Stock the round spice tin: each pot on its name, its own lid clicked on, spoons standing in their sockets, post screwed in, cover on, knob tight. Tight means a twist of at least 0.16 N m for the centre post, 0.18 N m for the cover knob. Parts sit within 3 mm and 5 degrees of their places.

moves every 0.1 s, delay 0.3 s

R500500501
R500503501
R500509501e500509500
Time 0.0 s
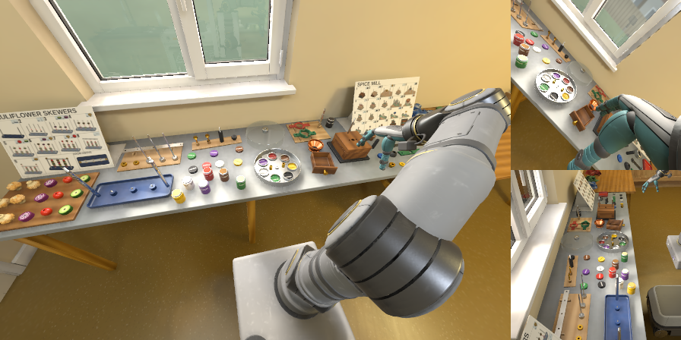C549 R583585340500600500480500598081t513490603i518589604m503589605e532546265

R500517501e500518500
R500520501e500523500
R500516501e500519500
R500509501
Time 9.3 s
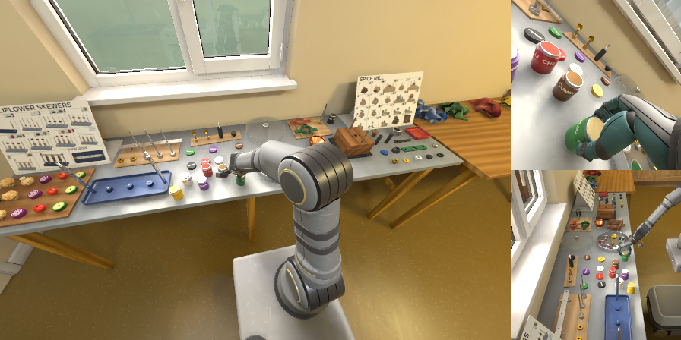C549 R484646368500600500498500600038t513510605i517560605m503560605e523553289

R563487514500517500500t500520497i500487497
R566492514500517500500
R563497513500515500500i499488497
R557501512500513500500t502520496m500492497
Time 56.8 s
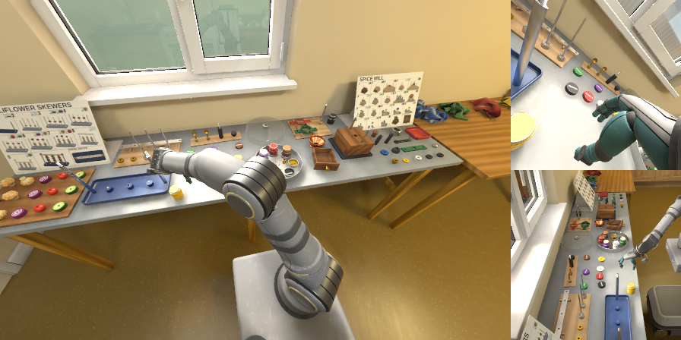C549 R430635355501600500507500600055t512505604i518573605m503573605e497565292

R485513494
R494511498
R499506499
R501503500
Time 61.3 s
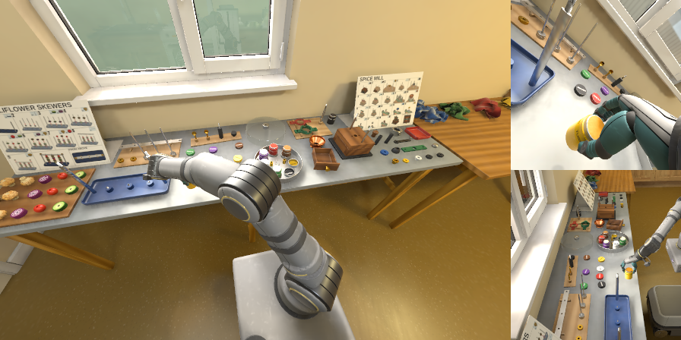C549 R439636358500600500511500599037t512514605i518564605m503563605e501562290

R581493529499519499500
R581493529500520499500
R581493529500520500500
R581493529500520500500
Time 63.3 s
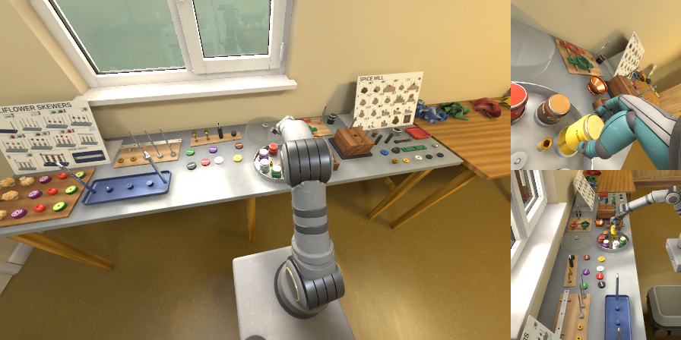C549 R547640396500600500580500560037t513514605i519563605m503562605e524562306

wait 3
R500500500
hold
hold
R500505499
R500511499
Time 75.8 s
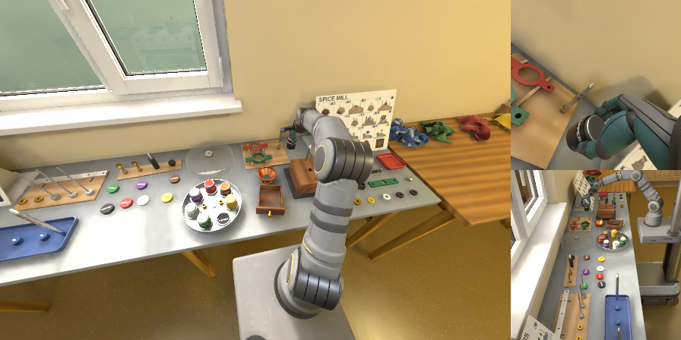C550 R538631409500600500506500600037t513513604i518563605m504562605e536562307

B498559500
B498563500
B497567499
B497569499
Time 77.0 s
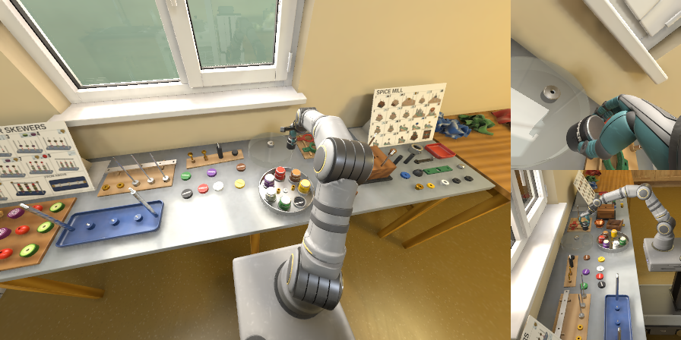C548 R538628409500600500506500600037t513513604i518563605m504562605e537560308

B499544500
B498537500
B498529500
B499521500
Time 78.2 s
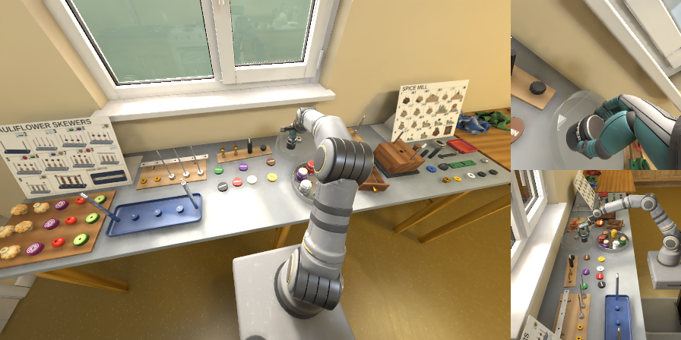C549 R542628411500600500506500600037t514513604i518563605m504562605e540560310

R529496457500497500500
R535496448500494500500
R538496444500491500500
R539496442499488500500
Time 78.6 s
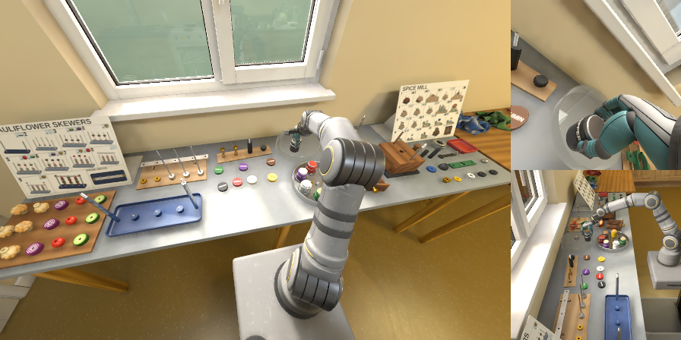C549 R548627402500600501505499600037t514513604i518563605m504562605e542555302

R539496442499485500500
R537497443499481500500
R536498445499478500500
R534500449500477501500t500521496
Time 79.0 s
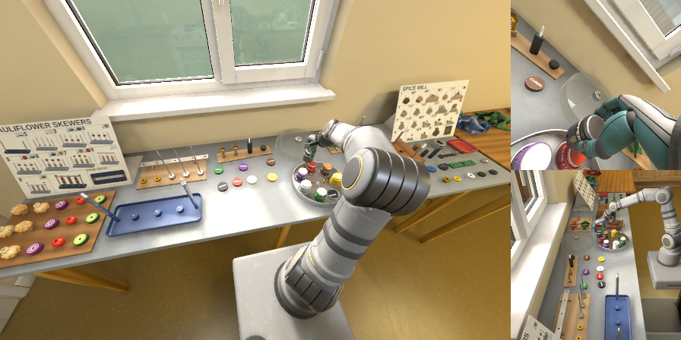C548 R561627384500600500493500600037t514513604i518563605m504562605e546550289

R532503452500476501500
R531509454500477501500
R529515456499478500500
R522522467499483500500
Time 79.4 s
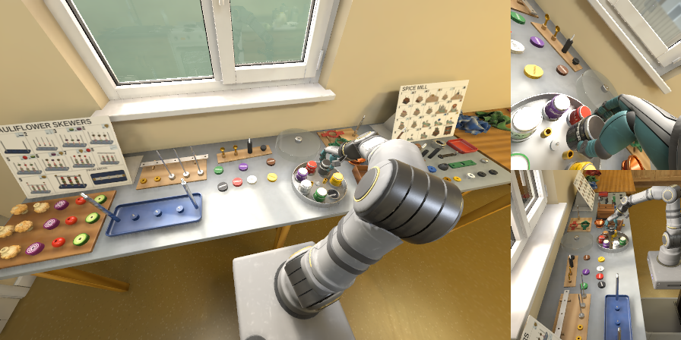C548 R573627366500600500468500595037t513513605i518563605m504562605e547548282

R514526479499489500500
R507522491
R502515497
hold
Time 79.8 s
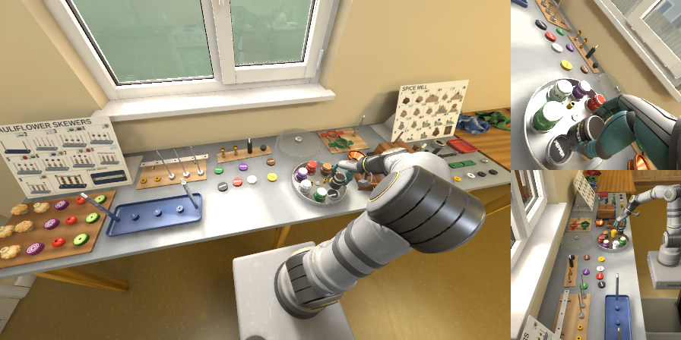C548 R581633354500600500449500586037t513513605i518562605m504562605e553550280

R500503500500500500500
hold
hold
R500500501
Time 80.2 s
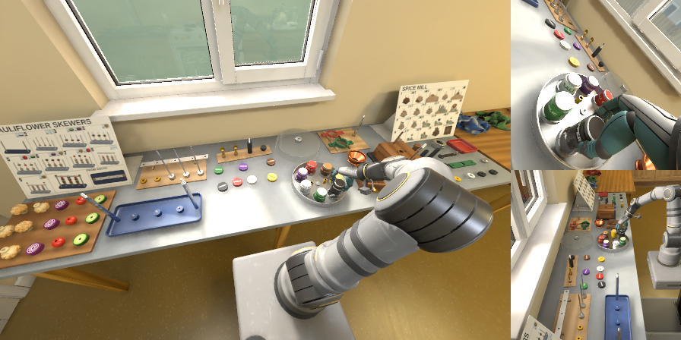C548 R582637353500600500447500585037t513513605i518562605m504562605e555551281

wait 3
R500506501
R500512501
R500517501
R500517501
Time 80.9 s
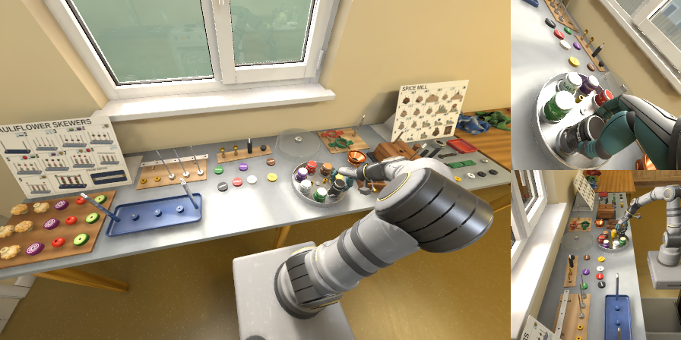C548 R582638353500600500447500585037t513513605i518562605m504562605e555551281

R499516501
R499513501
R499509500
hold
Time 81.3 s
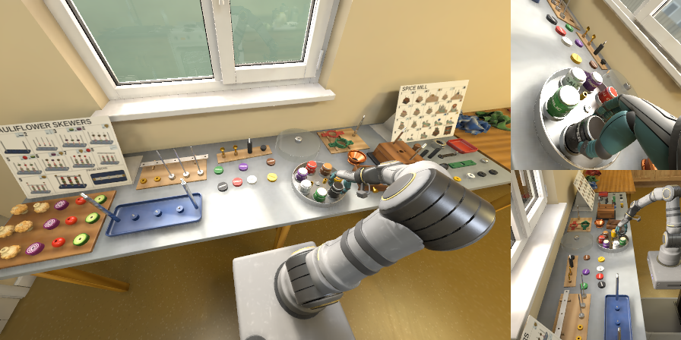C548 R582644354500600500447500585037t513513605i518562605m504562605e559553282

hold
hold
Rt501511498i500493499m500496499
Rt501500500i500499500m500499500
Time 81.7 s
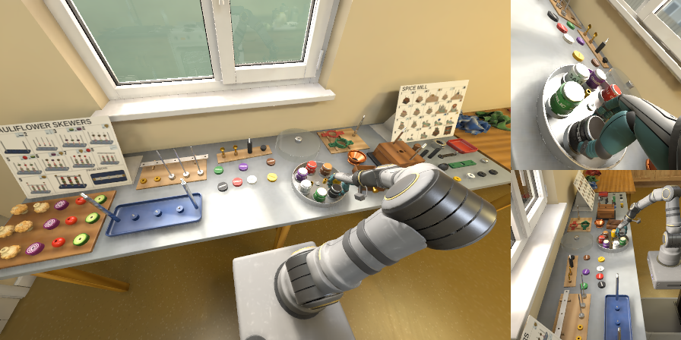C548 R582646353500600500447500585038t513512605i518563605m503562605e560553282

R500500501500501500500t500499500i500501500m500501500
Rt500499500i500502500m500502500
Rt500499500i500502500m500503500
R500499501t500498500i500503500m500503500
R500490501t500493500i500509500m500508500
R499479501t500494500m500508500
R496463504500502500500t500497500i499506500
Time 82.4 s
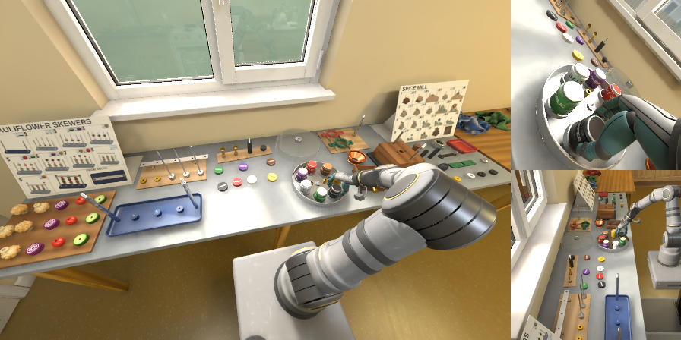C548 R582646354500600500448500585043t513510605i518565606m503565605e560553282

R491453510500506500500
R480457522500511500500
R469469534500515500500
R459487543500519500500
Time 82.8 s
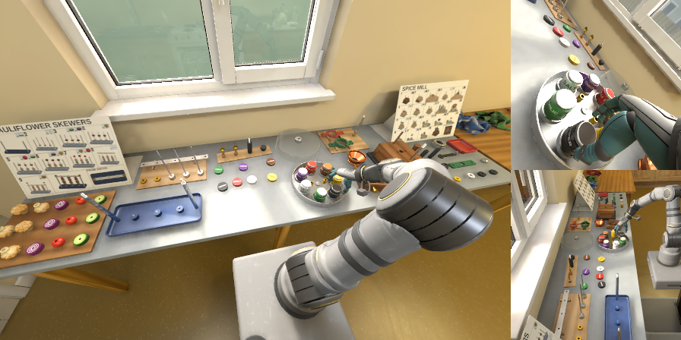C548 R581636355500600500450500587055t513505605i518573606m503573605e553550281

R453500546500522500500
R449508542500523500500
R446511536501524500500
R444512527501523500500
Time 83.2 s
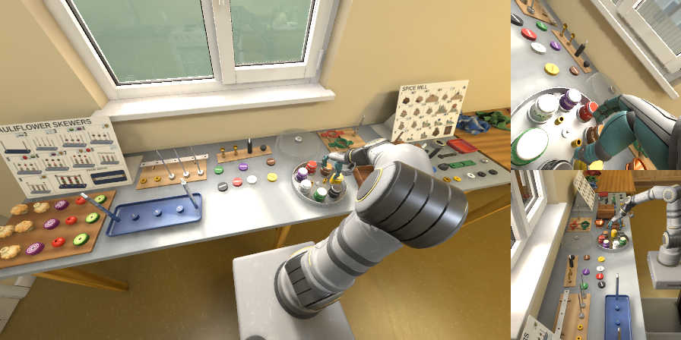C548 R569629367500600499469501595055t513505605i517573606m503573605e545548282

R442512520501523500500
R442511512501521500500
R442510506501520500500
R442511501501519501500
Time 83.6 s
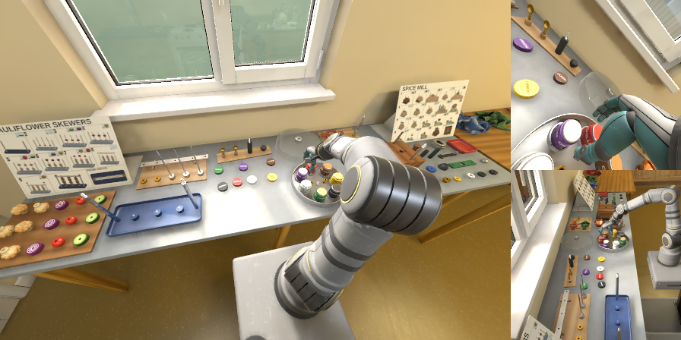C548 R550633377500600499496501600055t513505605i517573606m503573605e540548285

R440515498501519501500
R444520497501517500500
R458525498502513500500
R474525499502509500500
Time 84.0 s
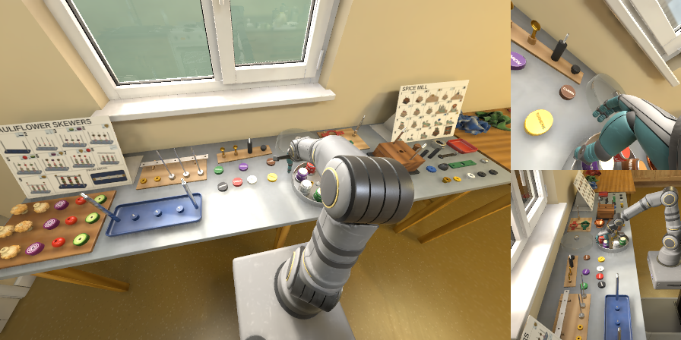C548 R530637378500600499519501598055t513505605i517573606m503573605e533548287

R488520500501505500500
R495513500
R499507500
hold
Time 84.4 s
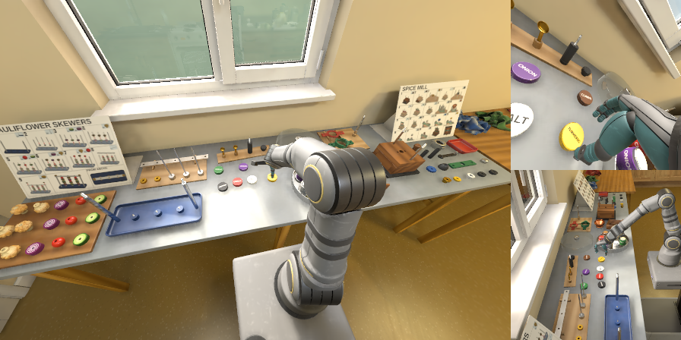C549 R518645376500600500531500595055t513505605i517573606m503573605e529549291

hold
hold
R501506501
R501511501
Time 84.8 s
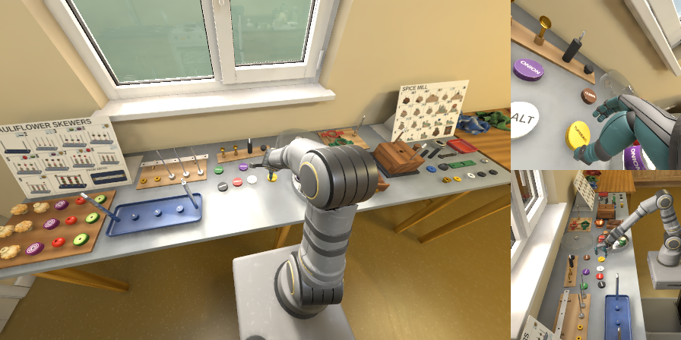C548 R519647378500600500531500595055t513505605i517573606m503573605e529550294

R501517501
R500518501
R500516500
R500512500
R501507500
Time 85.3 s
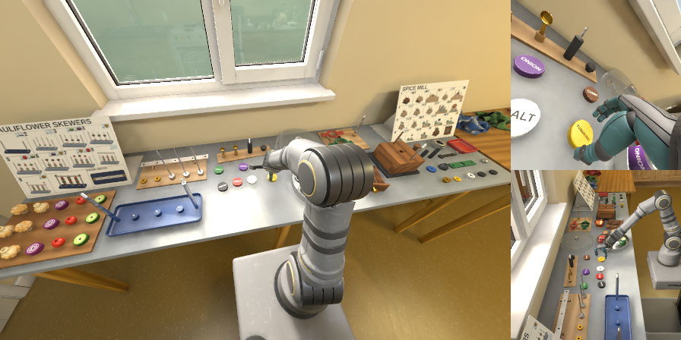C548 R519651378500600500531500595055t513505605i517573606m503573605e528551297

hold
R500501501
hold
hold
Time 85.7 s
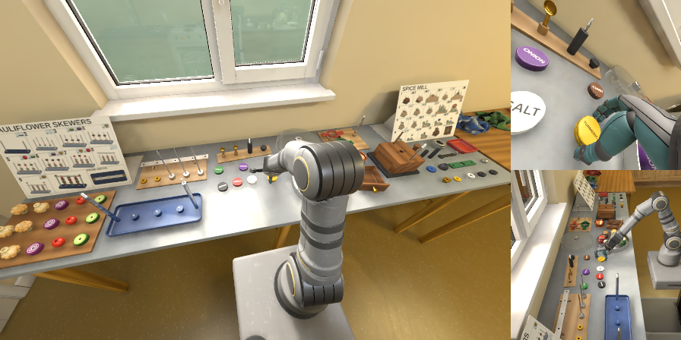C549 R518654377500600500531500595055t513505605i517573606m503573605e527551297

hold
R501500500t500503500i500499500m500497500
Rt500505500i500496500m500495500
Rm500495500
Rt500504500i500496500m500495500
Rt500504500i500496500m500495500
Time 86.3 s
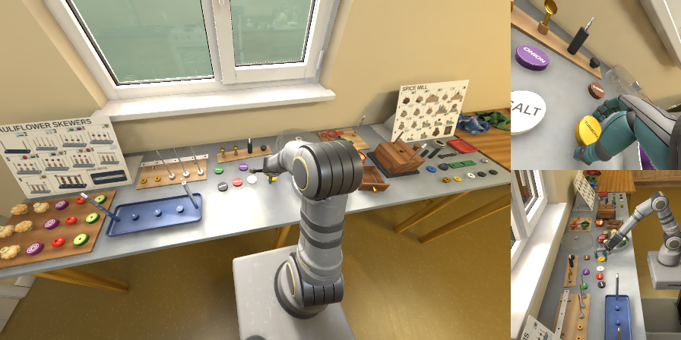C548 R519655378500600500531500595053t513506605i517573606m503572605e527552299

Rt500504500i500496500m500495500
Rt500504500i500495500m500495500
Rt500499500i500495500m500500499
Rt500508499i500495499m500498499
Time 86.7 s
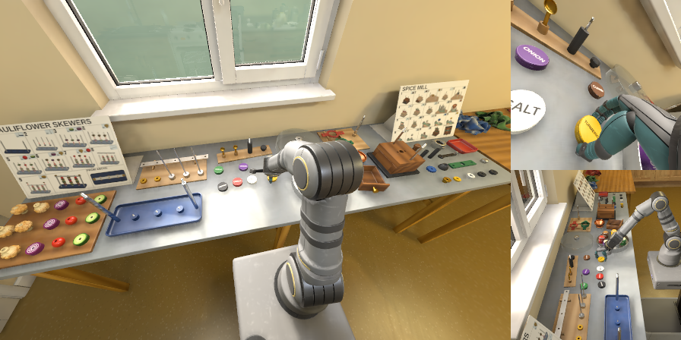C548 R519655378500600500531500595043t513511605i517567606m503565605e527552299

Rt501518497i500490498m500495499
Rt502527494i500486497m500492498
Rt502525494
Rt502526494i500483497m501490498
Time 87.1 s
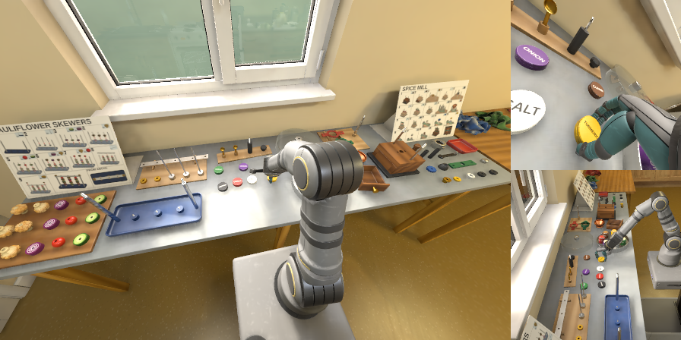C548 R519655378500600500531500595040t513512605i517565605m503564605e527552299

hold
hold
hold
hold
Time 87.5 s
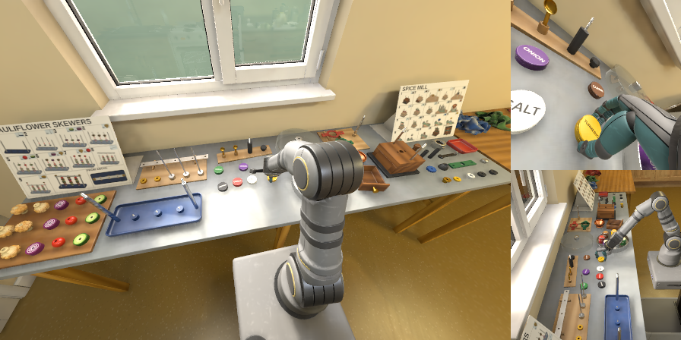C548 R519655378500600500531500595038t513513605i518565605m504563605e527552299

R500491500
R502481500
R509466499500503500500
R519456498500506500500
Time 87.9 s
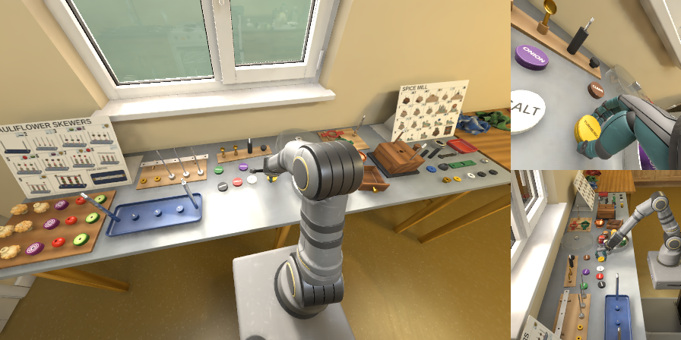C548 R519654378500600500531500595038t513513605i519564606m504563605e527552298

R534457496500511500500
R547464494500514500500
R558476493499517500500
R563485492499518500500
